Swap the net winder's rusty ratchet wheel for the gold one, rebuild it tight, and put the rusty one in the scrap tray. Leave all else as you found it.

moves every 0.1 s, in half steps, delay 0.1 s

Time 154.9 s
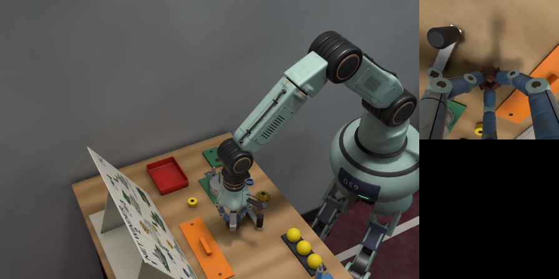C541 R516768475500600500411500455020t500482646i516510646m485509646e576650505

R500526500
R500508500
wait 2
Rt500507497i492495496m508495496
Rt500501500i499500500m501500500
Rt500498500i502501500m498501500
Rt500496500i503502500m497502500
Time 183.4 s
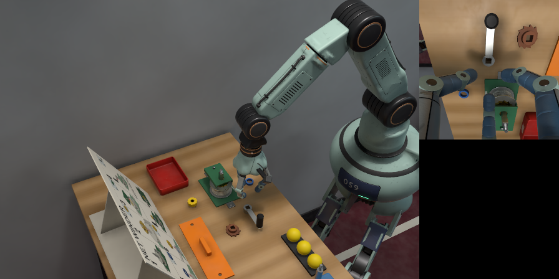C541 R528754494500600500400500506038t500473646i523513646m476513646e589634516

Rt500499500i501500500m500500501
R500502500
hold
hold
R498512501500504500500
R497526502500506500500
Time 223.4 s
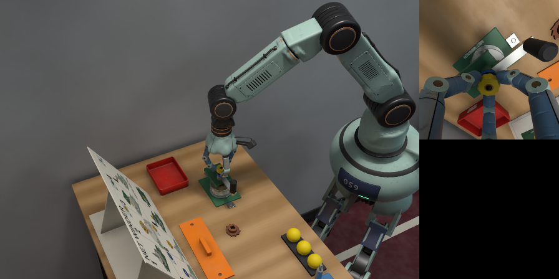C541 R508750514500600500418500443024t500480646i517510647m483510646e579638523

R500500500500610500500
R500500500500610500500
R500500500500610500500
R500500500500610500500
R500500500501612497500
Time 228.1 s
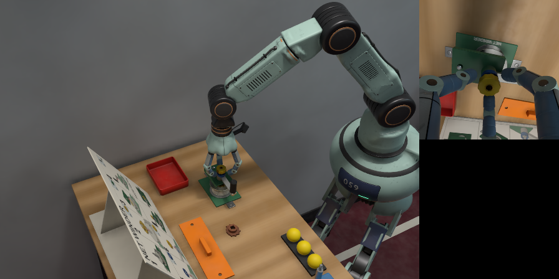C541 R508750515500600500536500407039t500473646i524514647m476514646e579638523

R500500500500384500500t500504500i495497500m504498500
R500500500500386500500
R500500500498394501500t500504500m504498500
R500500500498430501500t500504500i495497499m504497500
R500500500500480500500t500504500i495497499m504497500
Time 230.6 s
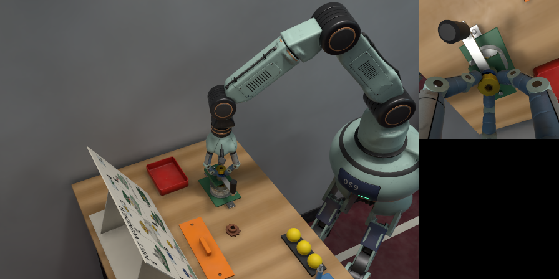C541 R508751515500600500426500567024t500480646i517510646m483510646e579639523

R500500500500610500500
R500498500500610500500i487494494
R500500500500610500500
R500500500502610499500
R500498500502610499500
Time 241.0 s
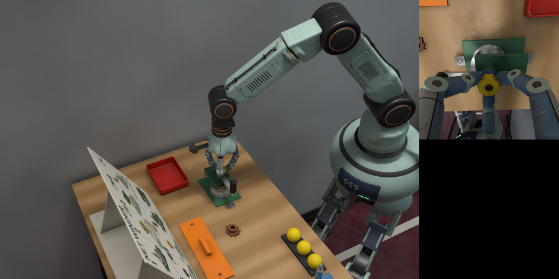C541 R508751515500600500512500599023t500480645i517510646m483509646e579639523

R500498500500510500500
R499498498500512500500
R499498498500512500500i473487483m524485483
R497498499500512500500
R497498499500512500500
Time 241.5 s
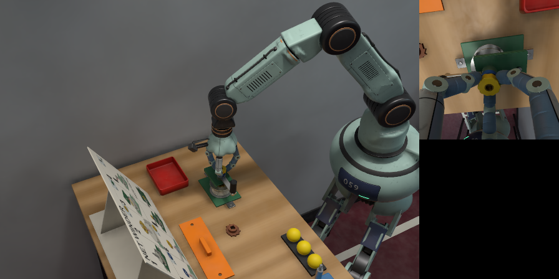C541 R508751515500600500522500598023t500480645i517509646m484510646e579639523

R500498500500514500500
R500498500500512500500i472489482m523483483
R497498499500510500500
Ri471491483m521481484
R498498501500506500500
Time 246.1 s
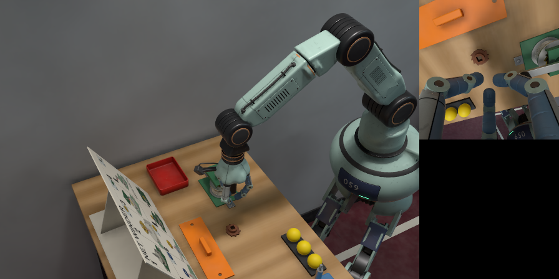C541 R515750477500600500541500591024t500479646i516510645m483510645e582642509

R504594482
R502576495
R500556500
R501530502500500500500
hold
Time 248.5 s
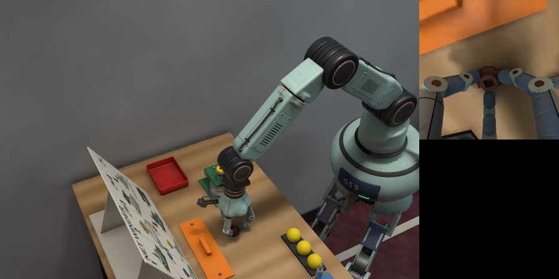C541 R516771475500600500541500591029t500478647i519511647m481512646e575652504

Rt500499500m503498500
Rt500498500i500499500m503498501
Rm504497501
Rt500506499i495497498m504497498
Rt500511496i488493494m510494494
Rt500515493i482490490m515492490
Rt500513494
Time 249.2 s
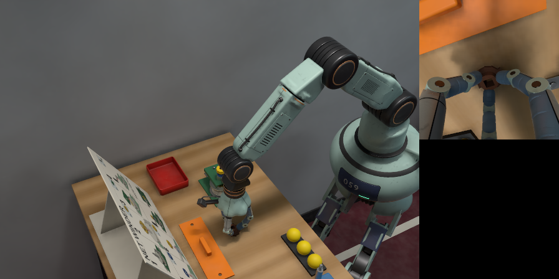C541 R516771475500600500541500591021t500481646i516510646m486509646e574652504

Ri484491492
hold
R500488500m513492492
R500470500498500501500
R497440506494502513500
R492412514488504527500
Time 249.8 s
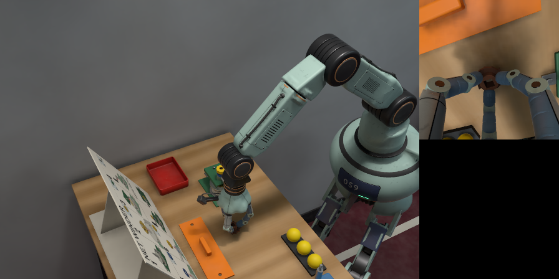C541 R515764475496600498541503591021t500481646i516510646m485509646e578647506

R480402530486506536500
R464412546487506537500
R447432560489506538500
R435452569493506541500
R431470573493506541500
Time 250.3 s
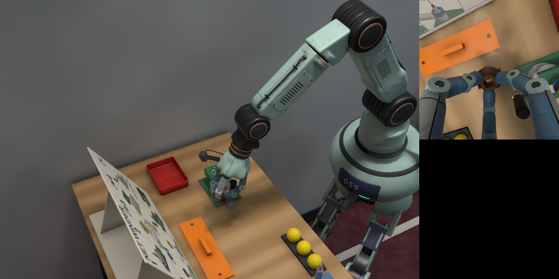C541 R504743488462592488540528587021t500481646i516510646m485509645e592632517

R429484577493506541500
R425494579502508524500
R422498581512510498500
R419504580515508478500
R419510580514508467500
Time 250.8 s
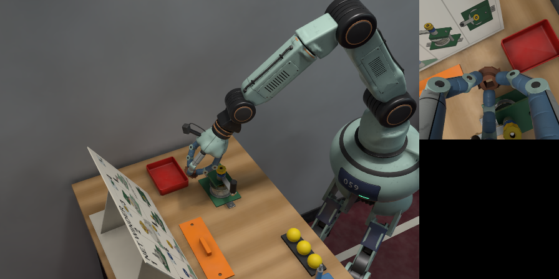C541 R483741509452588495543529586020t500481646i516510646m485509645e583636523

R420520578510508460500
R424530573507506459500i485490491m514493493
R433548564503504461500
R444564552499504462500
R462568535497504467500
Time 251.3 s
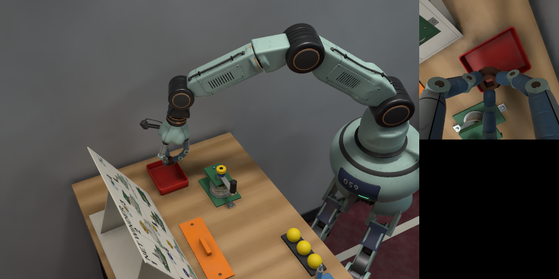C541 R466752529488599501554505584020t500481646i516510646m486509645e556664531

R479558516498504476500
R493534504498502488500
R498512501
R500500500
hold
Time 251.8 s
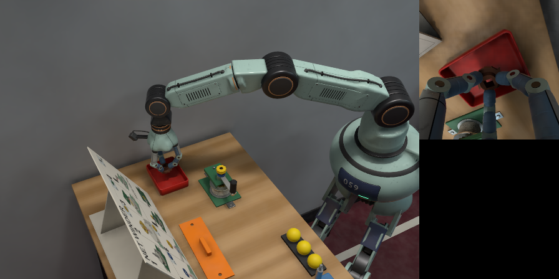C541 R464761531500600499556500583020t500481646i516510646m486509645e548679534

hold
R505502497
R515508494
R515518494503500501500m512492494
R505528497
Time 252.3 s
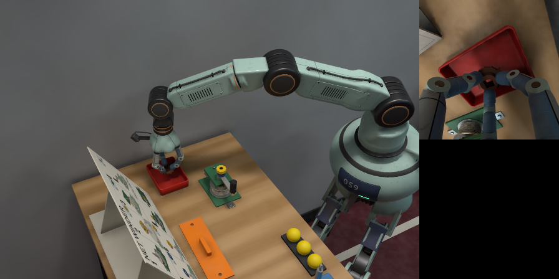C541 R466763530500600500556500583020t500481646i516510646m485509646e549677532

R500532500500500500500
R500532500
R502520499
R500506500
R500500500
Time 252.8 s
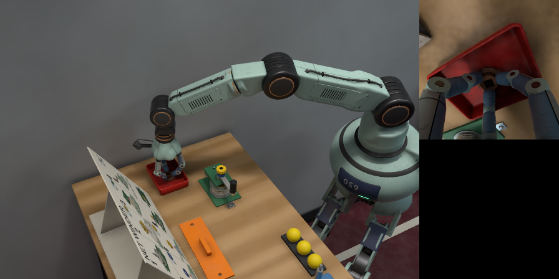C541 R466769530500600500556500583021t500481646i515510646m485509646e548679532

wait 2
R500502500
R500504500
R501506502
R501510502
R500512500
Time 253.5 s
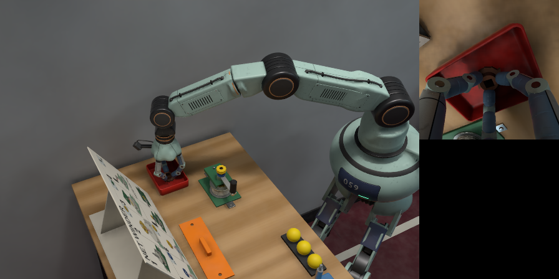C541 R466770530500600500556500583020t500481646i515510646m485509646e548680532

R500500500
hold
R500500500
Rt499513494i486489491m513493493
hold
hold
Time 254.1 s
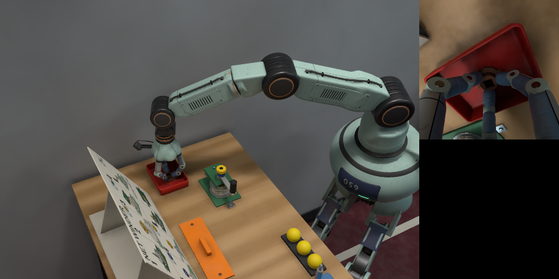C541 R466770530500600500556500583020t500481646i515510646m485509646e548680532

Rt499509496i490492494m509495495
Rt500503499i497498499m503499499
Rt500499500i501501500m499501500
Rt500497500i502502500m497501500
Rt500496500i503502500m496502500
hold
Rt500499500
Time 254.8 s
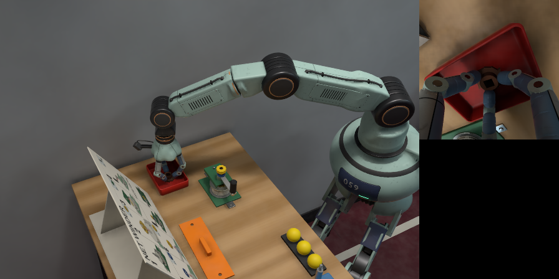C541 R466770530500600500556500583028t500477646i518512646m482511646e548680532

hold
Ri501500500
hold
R500496500
R500484500
R500470500t500499500i501500500m499501500
R500460500m498501500
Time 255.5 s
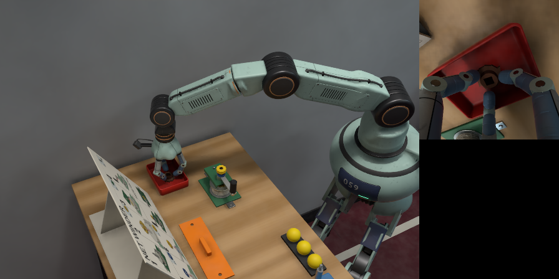C541 R466766530499600500556500583031t500477646i520512646m480512646e549678532

R502452499500500504500i502500500
R504430500502500524500t500499500
R512410500506500543500t500493500i506503500m494503500
R526398501506500552500t500487500i511507500m489506500
R536398503505500553500t500494500i505503500m495503500
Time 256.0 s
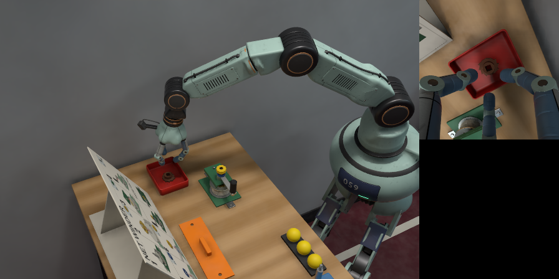C541 R467746530473596503554513583045t500469646i526515646m474515646e564652530

R547402506502500552500t500487500i512507500m488507500
R558412504500500548500t500494500i506503500m494503500
R567422505498500540500t500484500i515508500m485508500
R575430506496498534500t500495500i505503500m495503500
R565452509497498523500t500486500i513507500m487507500
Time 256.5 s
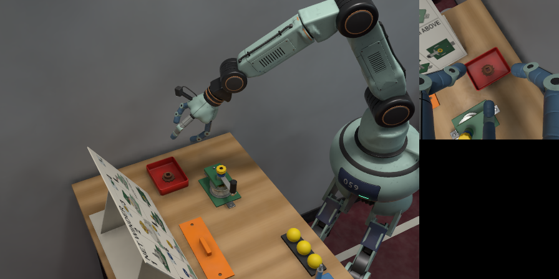C541 R483722531435576502543535583077t500453647i540523646m460523647e596627529

R552468507498500513500t500479500i519511500m481511500
R542476506498500508500t500473500i524514500m476514500
R544478505498500508500t500488500i507504500m493504500
R564474507498498505500t500497499i504503499m496503499
R583470508499498503500t500489499i511506499m490506499
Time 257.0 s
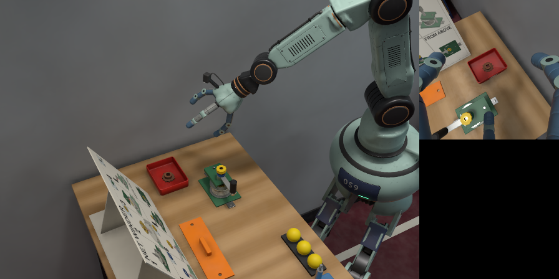C541 R497714532428570501539540583121t500430647i559534647m441534647e613620530

R564480507t500490500
R528494505t500492500i508505500
Rt500498500
hold
hold
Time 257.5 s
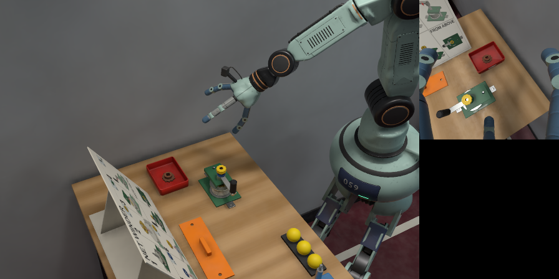C541 R505711533428569500539540583142t500418647i571541647m429541646e622618531

R501500502498500501500
hold
hold
hold
hold
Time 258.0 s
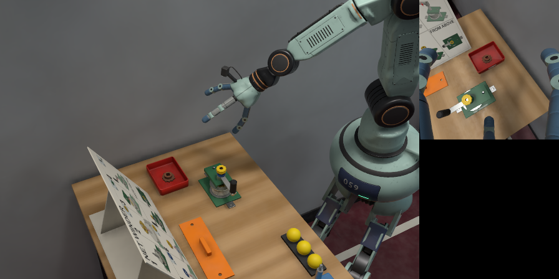C541 R506711533428569500539541583142t500418646i571541647m429541646e622618531

hold
hold
hold
hold
hold
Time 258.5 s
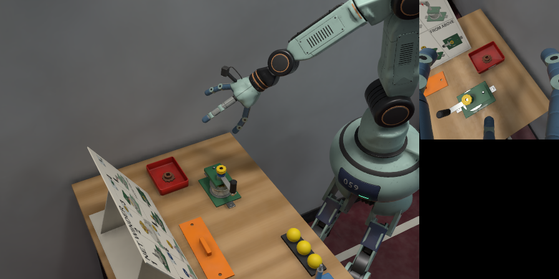C541 R506711533428569500539541583142t500418646i571541647m429541646e622618531

done
